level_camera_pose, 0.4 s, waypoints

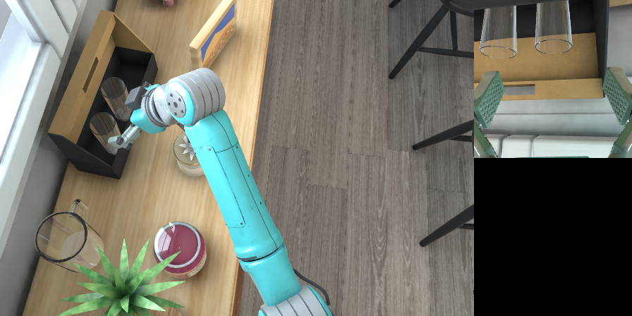R -208 782 412, -64 74 22, -31 1 -95, 94. Camera 960, 1 92 39, 100 -1 0
R448695353436574522469501405094

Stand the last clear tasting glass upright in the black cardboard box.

R456687351436574521469501405096
